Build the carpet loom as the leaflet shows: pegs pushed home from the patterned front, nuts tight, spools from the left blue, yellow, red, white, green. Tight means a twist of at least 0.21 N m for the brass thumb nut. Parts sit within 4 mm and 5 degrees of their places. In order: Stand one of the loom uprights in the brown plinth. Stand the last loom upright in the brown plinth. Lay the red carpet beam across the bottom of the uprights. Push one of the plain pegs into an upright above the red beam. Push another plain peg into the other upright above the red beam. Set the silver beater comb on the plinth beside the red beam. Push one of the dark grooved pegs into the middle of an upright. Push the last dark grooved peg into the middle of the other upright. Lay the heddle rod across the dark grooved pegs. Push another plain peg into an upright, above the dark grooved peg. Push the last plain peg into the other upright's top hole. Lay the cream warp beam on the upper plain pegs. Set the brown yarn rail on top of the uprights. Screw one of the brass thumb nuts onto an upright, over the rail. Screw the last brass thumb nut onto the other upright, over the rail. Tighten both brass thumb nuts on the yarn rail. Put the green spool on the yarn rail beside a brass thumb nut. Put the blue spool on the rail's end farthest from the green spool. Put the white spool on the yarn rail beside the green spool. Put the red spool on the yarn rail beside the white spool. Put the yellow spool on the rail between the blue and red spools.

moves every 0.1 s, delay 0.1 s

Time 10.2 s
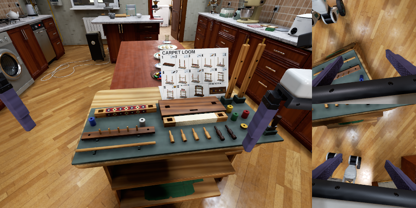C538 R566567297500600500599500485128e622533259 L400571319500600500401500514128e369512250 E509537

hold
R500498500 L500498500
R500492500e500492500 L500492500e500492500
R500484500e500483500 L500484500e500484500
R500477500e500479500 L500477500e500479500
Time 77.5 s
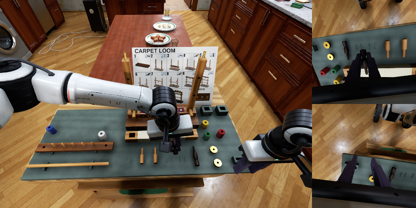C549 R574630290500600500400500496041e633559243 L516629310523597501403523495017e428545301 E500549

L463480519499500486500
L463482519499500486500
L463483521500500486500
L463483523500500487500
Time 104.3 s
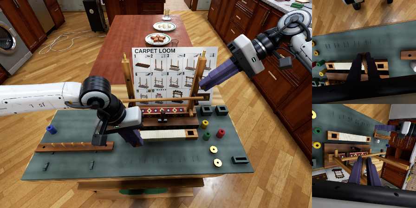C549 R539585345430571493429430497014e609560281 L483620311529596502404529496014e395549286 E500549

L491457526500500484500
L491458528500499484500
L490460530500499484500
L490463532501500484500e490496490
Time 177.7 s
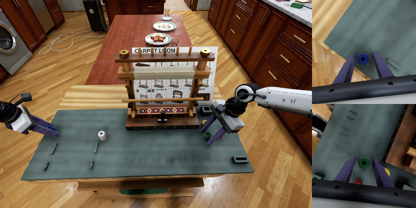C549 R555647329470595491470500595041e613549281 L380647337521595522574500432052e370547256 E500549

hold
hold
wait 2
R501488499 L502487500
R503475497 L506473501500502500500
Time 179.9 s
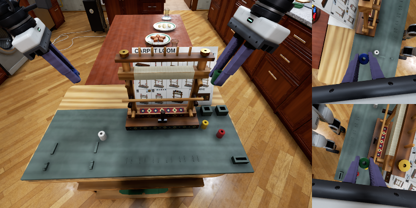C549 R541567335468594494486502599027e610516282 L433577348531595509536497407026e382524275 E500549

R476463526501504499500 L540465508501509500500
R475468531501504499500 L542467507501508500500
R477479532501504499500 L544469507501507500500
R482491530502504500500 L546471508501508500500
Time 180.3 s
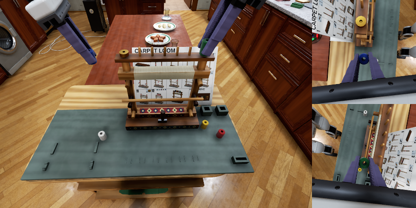C549 R531550347468595496492501600027e593508290 L452561352531595506524498403026e394516285 E500549

R488499524 L549475507501508501500
R493503517501502500500 L550480506501508501500
R497502509 L547488506501507501500
L540495505501506500500
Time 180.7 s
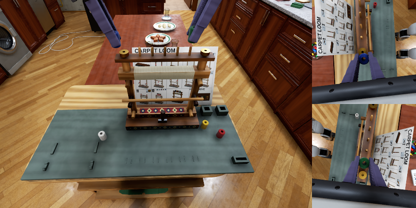C549 R525548357468595498496500600027e580507295 L473550355531595502511499401026e414510293 E500549

L530499504501504500500
R500500500 L519502503501502500500
L509502502501501500500
hold
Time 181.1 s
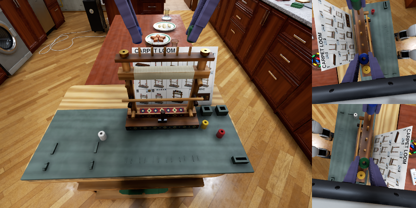C549 R524548358468595499496500600027e579507295 L487549357530595501505500400026e427509297 E500549

L500500500
hold
R500501500
R501505500 L500504499
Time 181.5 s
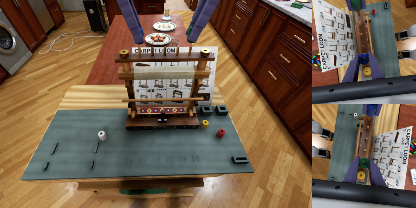C549 R524548358468595499496500600027e580507295 L487549357530595502504500400026e427509297 E500549

R502509500 L499508499
R501511500 L499510499
R500510500 L500509499
R500509500 L500508500
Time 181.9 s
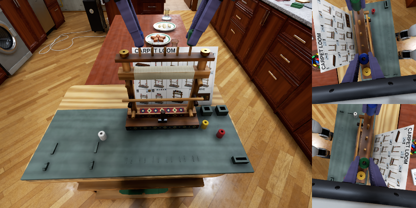C549 R525551358468595499496500600027e581508295 L487552356530595502504500400026e425510297 E500549

R500507501 L499507500
R500504501
L500501500
L500500500
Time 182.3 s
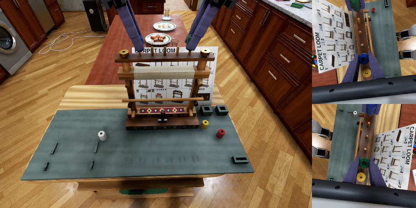C549 R525554358468595499496500600027e582510296 L487555356530595502504500400026e424512297 E500549

hold
R500501500 L500501500
R500507499 L500507500
R500513499 L500512500
R500512500 L500512501500500499500
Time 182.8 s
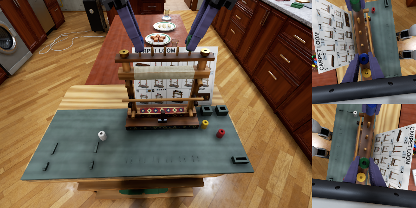C549 R525556358468595499496500600027e583510296 L487556356530595501504500400026e424512297 E500549

R499509500500500500517 L500510501500500499518
R499505500 L499506500
hold
hold
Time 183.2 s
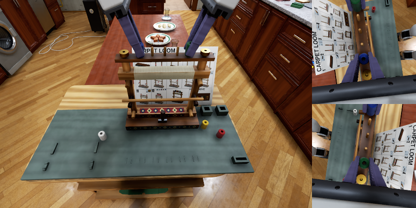C549 R525560358469595499496500600027e584512296 L487560357531595502504500400026e422515297 E500549

hold
hold
R501498500 L500497500
R504488500 L497487499
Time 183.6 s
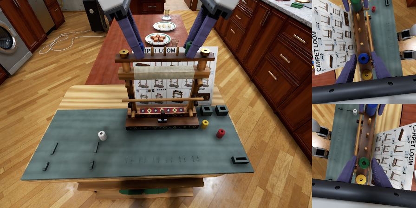C549 R525560358469595499496500600044e584512296 L487560357531595501504500400044e422515297 E500549

R508477500 L493477498
R513477498501500499500 L487477497500499501500
R519484496 L481483496501498501500e486488492
R531495493501502499500 L469495492501495501500
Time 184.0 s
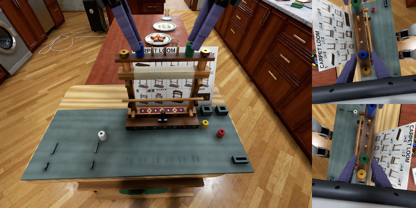C549 R528552357469595499496499600044e584509295 L484553356531595502505500400044e422511296 E500549

R541505490501503499505 L459506488501493501505
R544516487501504498500 L457520485501493500500
R542527486501504498503 L460530485501493500503
R536536486500504499500 L465537485500492501500
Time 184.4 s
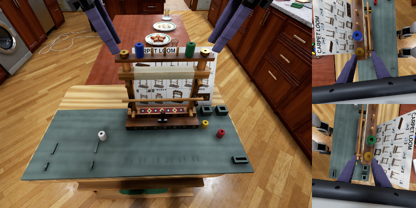C549 R544554353471596503500497600044e599510288 L468555351529595507514503401044e404512289 E500549

R529541487500504499503 L470539486500492501503
R524543488500503499500 L473542487500493500500
R521544488500503500503 L475543487500493500503
R518546488500504500500 L478545486500493500500
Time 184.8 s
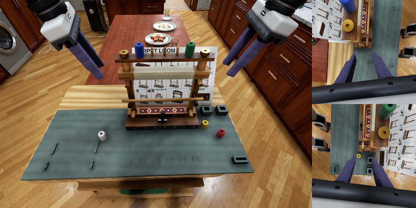C549 R558572348473596505506496600047e613518280 L454572344528595512526504403048e387521280 E500549

R517547487500504500504 L482546486500493500500e480516481
R515549488500504500500 L484547486499493499500e483515482
R513550489500504500500 L485548485499493499500e486516484
R511549487499503501500 L487549486499493500500
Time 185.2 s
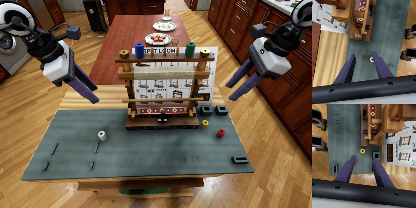C549 R566593342473596507512496599051e622527273 L445593338527595514536504407050e378528272 E500549

R510547486499503502500e508514490 L489550488499493499505
R511548486499504501500e508512489 L490551488499493499500
R511547487499504501504 L490551487499493499500
R510544489499503502500 L491545489499494499500
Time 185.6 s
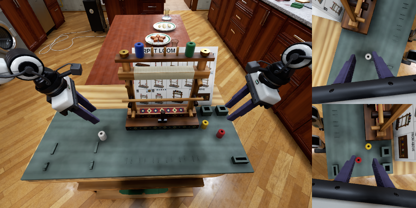C549 R570615336472596507518498598051e626534268 L440616332526595516546502411050e374536266 E500549

R508538491499502502500 L494537491499495499497
R506528494499502501497 L495527495499496500500
R504518497 L496518497
R502509499 L498509498500499500500
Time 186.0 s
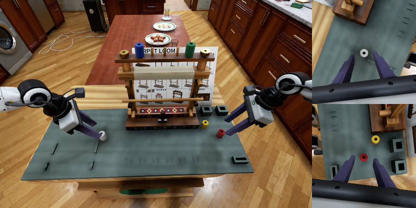C549 R574631332470595507521500598055e627540266 L437632328526595516553500415055e373542264 E500549

R500503500500500500507
L500500500
hold
hold
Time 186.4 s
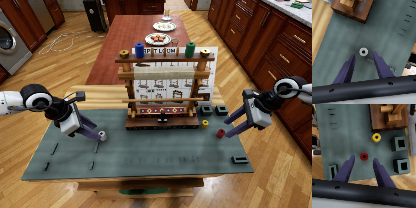C549 R574634332470595507522500598055e626541266 L437635328526595516554500416052e373543264 E500549

hold
hold
hold
R497510501 L503510503
R493521502 L507520505
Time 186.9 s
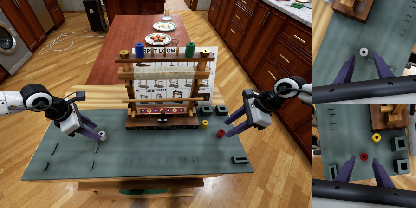C549 R574634332469595507522500598052e626541266 L437635328526595516554500416052e373543264 E500549

R492526503 L508524505
R492523502 L506522504e508507510
R494518501 L504517503e507504509
R496513501 L503511503
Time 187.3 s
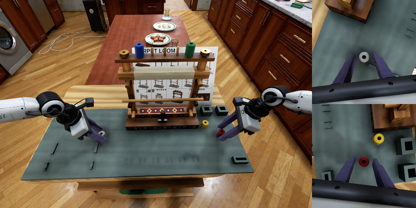C549 R571645333469595506522501598052e623545270 L440645330526595516554500416052e377546269 E500549

R498507501 L502506501
hold
hold
R500499500500500500465 L500500500500500500465
hold
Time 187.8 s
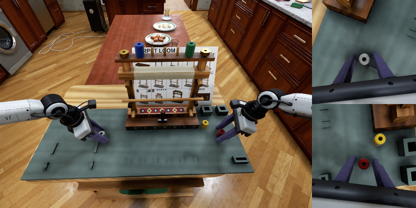C549 R570647333470595507522500598052e622546272 L440647331526595516554500416052e378547271 E500549

hold
hold
hold
hold
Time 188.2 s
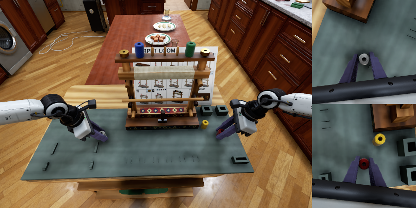C549 R570647333470595506522500598026e622546272 L440647331526595516554500416028e378547271 E500549

hold
hold
R500487499 L502487500
R498472498500499501500e507484493 L505473500
R493459496501498503500 L511462500500500501500
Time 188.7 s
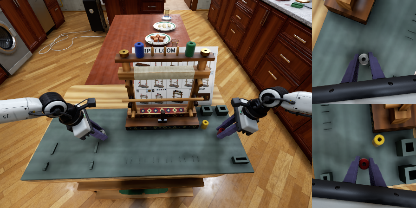C549 R570643333469595507522500598026e623545271 L441643331526595516554500416027e378547270 E500549

R487453495501497504500 L518456500499500501500
R482451496500497503500 L523453500498500501500
R478452496500497503500 L526453500498500502500
R475452496500497503500 L527454501e511481515
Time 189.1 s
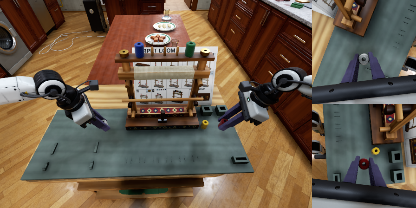C549 R563622331465593507518499598026e626538267 L449624331524596515554500416027e378540272 E500549

R474452497500496503500 L528455500e513479515
R472453498500496502500 L528456500e515481515
R472454500500497502500 L527457502499500501500e516480515
R470455502500497501500 L527457503
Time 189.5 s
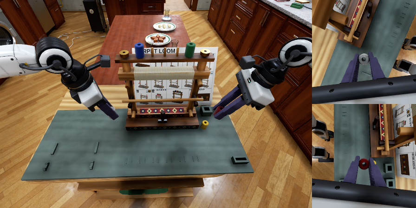C549 R552601330461592506513499599026e625531268 L462604331523596515554500416027e384532278 E500549

R469456503500497501500 L529456503
R469457502500497501500 L530457504
R470458502500497500500 L531457505
R472462504500497500500 L531458508
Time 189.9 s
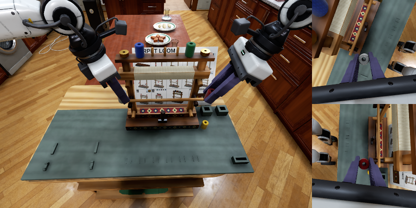C549 R538581331460592504508499600026e620524275 L475584333522597514554500416027e393523285 E500549

R476468505500497500500e480480515 L531459511
R482477505e484484511 L531459513
R488484503501499500500e489493508 L532460515501501499500
R494492501e494496504 L534462518
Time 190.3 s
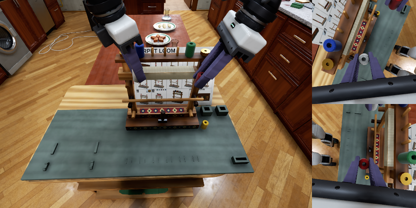C549 R529569333461592503505499600026e612517281 L488566338522597514554499416027e407514292 E500549

R498498501500500500500e498498501 L536465521501500499500
L536469524502499498500
L535476526
L534484527
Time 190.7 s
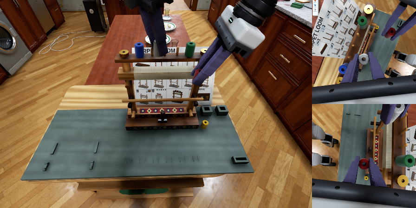C549 R528567333461592503504499600026e610515282 L504551347524596514554499416027e426507295 E500549

L532492525502500499500
L524499520
L515502514502500499500
L506502508
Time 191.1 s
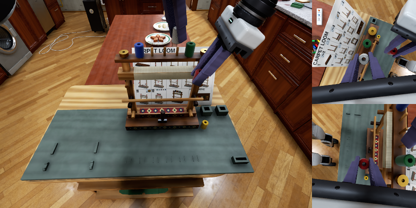C549 R528567333461592503504499600026e610516282 L516548357525596515553500415027e447506296 E500549

hold
hold
hold
L500506501
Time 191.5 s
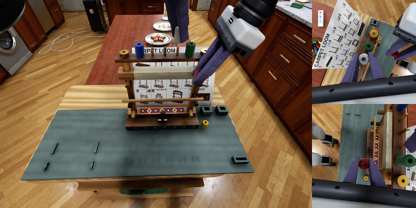C549 R528567333461592503504499600026e610516282 L517548358525595516553500415027e449507296 E500549

L500511501500499499500
L500511501
L500508501500500500500
L501507500
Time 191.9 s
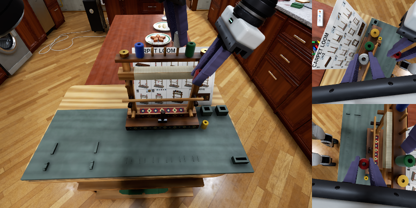C549 R528567333461592503504499600026e610516282 L517552358526595517554500416027e447508297 E500549

L501507500
hold
hold
hold
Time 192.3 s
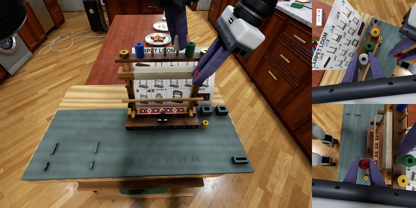C549 R528567333461592503504499600026e610516282 L517555358526595516554500416027e447509297 E500549

hold
L500507499
L500513499500500501500
L500513500
L500509500500500500516
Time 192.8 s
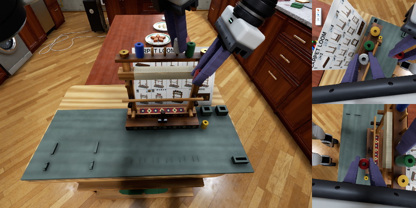C549 R528567333461592503504499600026e610516282 L517557358525595516554500416027e446511298 E500549

L500505500
hold
hold
L499497500
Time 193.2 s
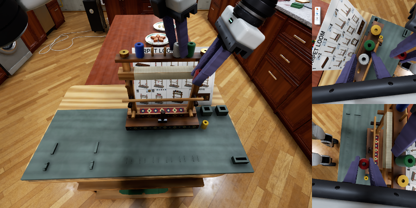C549 R528567333461592503504499600026e610516282 L517560358525595517554500416043e445512298 E500549

L497487498
L493475496
L486470494
R499498500 L478470492
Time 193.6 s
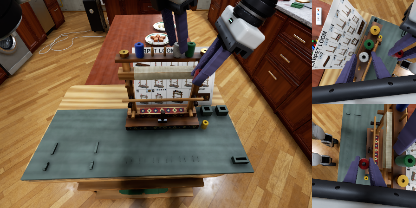C549 R528567333461592503504499600026e610516282 L516554357525595517554500416043e445509297 E500549

R491488504498499504500 L467476488
R481476508496498507500 L456483485
R471469513496498507500 L449491483e447494490
R466466518497497505500 L447497481
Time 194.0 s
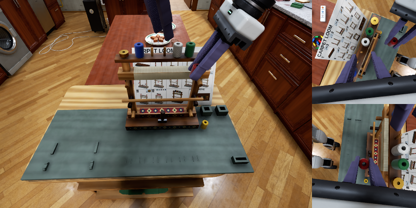C549 R524562335456590499503502600026e607515284 L502544352525595517554501416043e430504295 E500549

R466468525499497501500 L447501482
R470475532501497496500 L448503484
R477487535503498491500 L448505483
R484497533504499489500 L448507481
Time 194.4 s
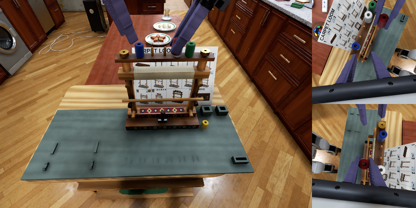C549 R510548345455589494498505600026e587509294 L479543345525595518554501416043e407505288 E500549

R491502525504499491500 L448506480
R496503518504499493500 L449505481
R499503510 L450506482e466510472
L450507482e469510470
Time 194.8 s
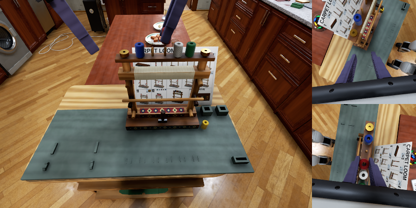C549 R504548356467594497496501600026e566506298 L456545336526595517554501416043e388511277 E500549

L450506482
L450505483
L453503485
L458502487
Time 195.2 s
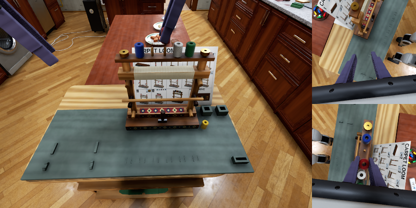C549 R504549357468595498496500600026e565506298 L433548328526595517554501416043e375517263 E500549

L469501491
L480500494
L491500497
hold
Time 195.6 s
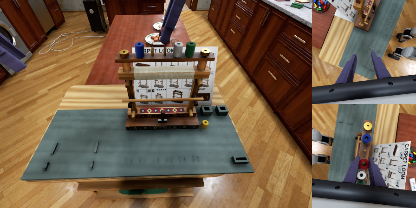C549 R504549357468595498496500600026e565506298 L419549324526595517554500416043e370520255 E500549

hold
L500500500
hold
R500502500500500499500
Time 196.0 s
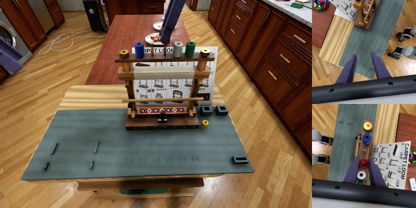C549 R504549357468595498496500600026e565506298 L418549323525595516554500416043e370521255 E500549

R500506500
R500509499
R500509500
R500508500
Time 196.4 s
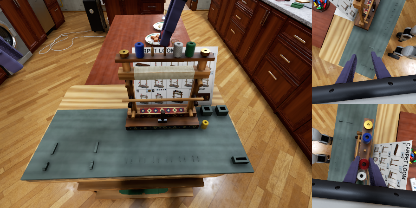C549 R504551357469595498496500600026e566507298 L418549323525595516554500416043e370520255 E500549

R500508500
R500506500
hold
hold
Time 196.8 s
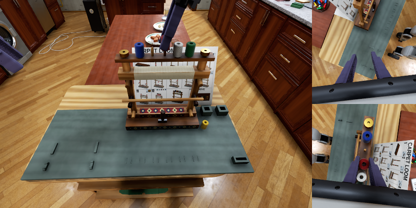C549 R504554357469595498496500600026e567509298 L418548323525595516554500416043e370520255 E500549

hold
R500507500
R500513501
R500513501
R500510500500500500517
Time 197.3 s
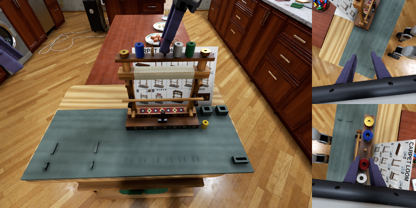C549 R504557357469595498496500600026e568510299 L418548323525595516554500416043e370520255 E500549

hold
hold
hold
hold
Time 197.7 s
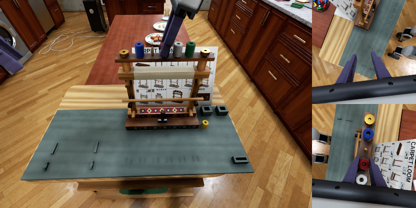C549 R504560357469595498496500600039e569511299 L418549323525595516554500416043e370520255 E500549

hold
R500498501
R504489501
R509478500
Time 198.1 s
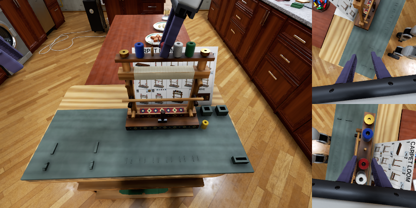C549 R504559357469595498496500600043e569511299 L418549323525595516554500416043e370520255 E500549

R514473496500501501500
R519474491501502501500
R529479483502502501500
R539487476501503501505
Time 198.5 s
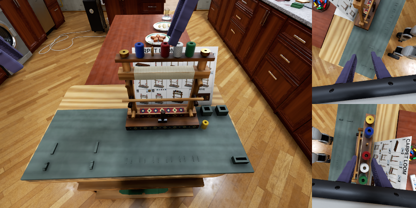C549 R512548355468595500498499600043e573506296 L418549323525595516554500416043e370520255 E500549

R543499473501504502500
R541511473501503502503
R537523474500503501500
R533532477500503501500
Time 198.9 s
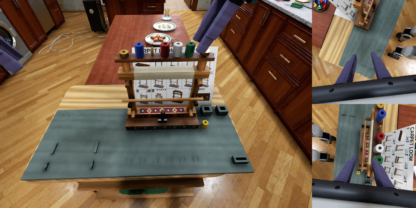C549 R530549343465594505503496600048e598506287 L418548323525595516554500416043e370521255 E500549

R529539483500503501500
R526543488499503500503e528518481
R524546493499503500500e521518485
R521547497499503500504e518521487
